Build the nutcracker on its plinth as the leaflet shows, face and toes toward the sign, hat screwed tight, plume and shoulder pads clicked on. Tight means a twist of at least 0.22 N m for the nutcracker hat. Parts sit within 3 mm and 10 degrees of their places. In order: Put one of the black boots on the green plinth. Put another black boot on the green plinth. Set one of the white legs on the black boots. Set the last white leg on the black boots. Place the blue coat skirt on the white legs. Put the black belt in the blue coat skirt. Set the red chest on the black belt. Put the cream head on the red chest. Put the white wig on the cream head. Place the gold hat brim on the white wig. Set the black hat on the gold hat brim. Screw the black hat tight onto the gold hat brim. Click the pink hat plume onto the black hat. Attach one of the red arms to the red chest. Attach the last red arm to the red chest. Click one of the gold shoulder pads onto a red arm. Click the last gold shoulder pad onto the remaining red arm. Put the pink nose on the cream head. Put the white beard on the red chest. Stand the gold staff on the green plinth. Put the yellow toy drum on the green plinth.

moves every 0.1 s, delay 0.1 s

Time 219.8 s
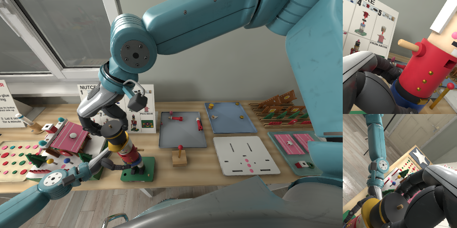C548 R460565295500600500401500485046t514514624i524576625m506575625e553498312 L458619296594535501500502400048t515486625i524423625m506423626e380581212 E484548

R500500500499540500500t503526495
R500501500500544500500m500487496e476479469
R500500500500549500500i498489498e474497487
R499500500500537501500e479502495
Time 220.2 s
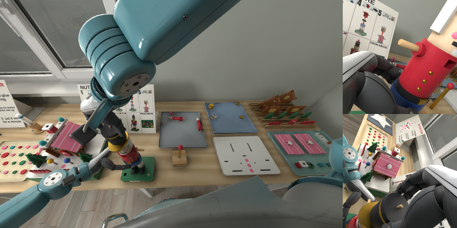C548 R461565296500600500414500551046t514514624i524576625m506575625e544481294 L458619296594535501500503400047t515485624i524423625m507423626e380581212 E484548

R499500500500517501500
Ri499488498
hold
Rt503524495i499489498m500488497 Lt503478496
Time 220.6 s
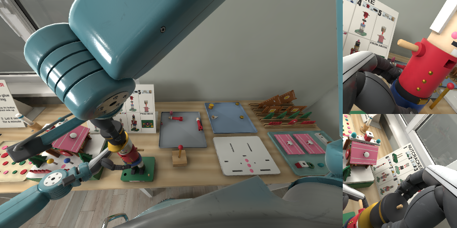C548 R461565296500600500436499576046t515514624i524576625m506575625e539481293 L458619296594535501500503400047t515485624i524423625m507423626e380581212 E484548

Rt501511499i499495499m500494499 Lt501490499i500505500m500505499
Rt500499500i499500500m500501500 Lt500501500i500499500m500499500
Ri500501500
Rt500499500i500502500m500502500 Lt500501500i500498500m500498500
Rt500499500i500503500m500502500 Lt500501500i500498500m500498500
Rt500497500i500504500m500504500 Lt500503500i500496500m500496500
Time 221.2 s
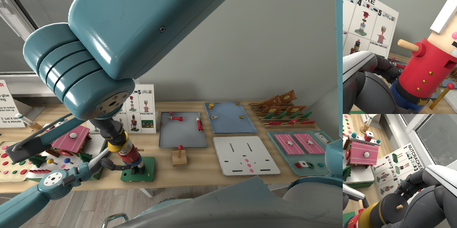C548 R461565296499600500435500576050t514511624i524577625m506577625e539481292 L459619296594535501500502400051t515488624i524421625m507422626e380581212 E484548

Rt501494500i500508500m500509500 Lt501508500i500491500m500491500
Rt501496500 Lm500491500
Rm500505500 Li500494500
Lt500502500
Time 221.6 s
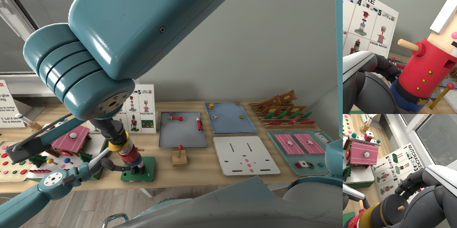C548 R461565296499600500435499576063t515507624i524585625m506585625e539481293 L459619296594535501500502400066t515494624i524413626m507413626e380581212 E484548

Rt500501500
hold
R501500499500485500500 L501500500
R502500499500463499500 L503500499
R502501500500453499500 L504500499
